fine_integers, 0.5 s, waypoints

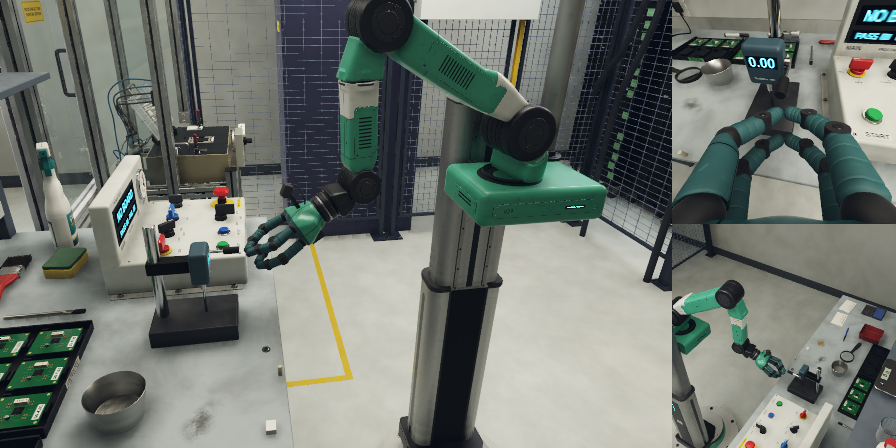R 143 -566 124, 16 -85 -50, -98 -19 0, 0, tips 18 -8 146, 18 8 146, -18 8 146, -18 -8 147. Camera 1003 -563 594, -89 16 -43, 17 98 1
14297,-56567,12420,17567,-14575,10113,0,1842,-777,14623,1842,797,14647,-1842,754,14645,-1842,-780,14653

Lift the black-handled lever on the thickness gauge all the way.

15102,-60109,13253,17569,-14575,10110,0,1842,2093,12893,1842,-3174,11856,-1842,-3224,11854,-1842,3196,11861
